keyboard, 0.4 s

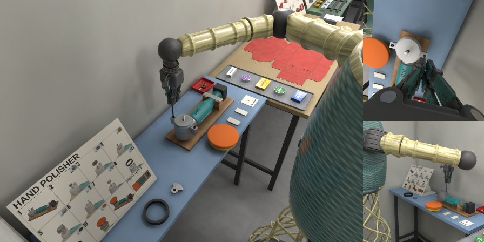R -63 734 870, 0 100 0, -82 0 57, 4. Base. Camera 929, -3 71 71, 100 4 0

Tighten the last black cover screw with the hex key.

> d4 s5 e33 x4
